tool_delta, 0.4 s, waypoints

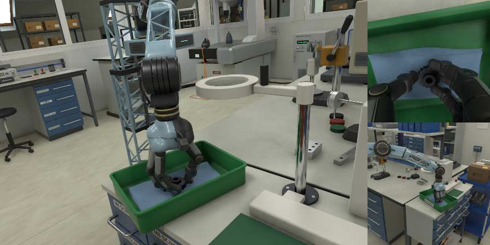R -63 378 594, 0 100 -1, -94 -1 -33, 43, tips 0 -33 175, 30 7 176, 0 33 178, -30 16 178. Camera 407, -4 35 94, 99 11 0

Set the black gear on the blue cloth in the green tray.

R500501478500500500520t500488500i500536501m500510500r500528500
